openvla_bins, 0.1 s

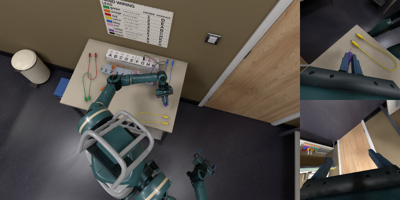R 350 360 1207, 50 -19 85, -68 -69 24, 110. L 109 25 1359, 16 84 52, -96 26 -13, 10. Base. Camera 1344, 3 -35 -93

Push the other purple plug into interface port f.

128 128 128 128 128 128 255 125 119 119 138 129 138 0 128 128 128
